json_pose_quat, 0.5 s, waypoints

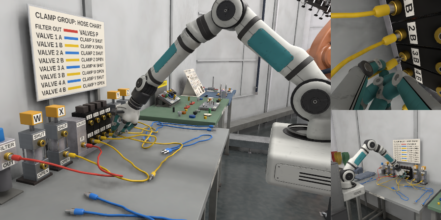R 776 -43 64, 56 8 -83, 39 -90 18, 15, tips 0 -14 149, -20 7 93, 16 21 146, -5 2 148, 12 4 124. Base. Camera 159 806 393, 40 -89 -22, -91 -41 1
{"arm": {"position": [0.776, -0.043, 0.064], "rotation": [0.027, 0.930, 0.217, 0.295], "gripper": 0.015, "thumb": [0.000, -0.014, 0.149], "index": [-0.020, 0.007, 0.093], "middle": [0.016, 0.021, 0.146], "ring": [-0.005, 0.002, 0.148], "little": [0.012, 0.004, 0.124]}, "base": [0.000, 0.000, 0.000]}

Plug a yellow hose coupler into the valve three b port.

{"arm": {"position": [0.781, -0.042, 0.063], "gripper": 0.000, "thumb": [0.000, -0.006, 0.145], "index": [-0.020, 0.007, 0.094], "ring": [-0.003, -0.003, 0.145], "little": [0.013, 0.004, 0.124]}}
